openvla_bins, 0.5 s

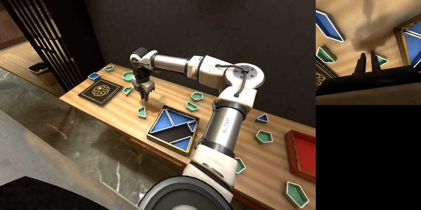R -70 -37 686, 0 67 74, 75 49 -45, 15. Base. Head 28 48. Camera 555, 0 -67 -74

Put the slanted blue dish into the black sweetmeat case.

132 73 184 129 106 104 36 128 128 128 128 128
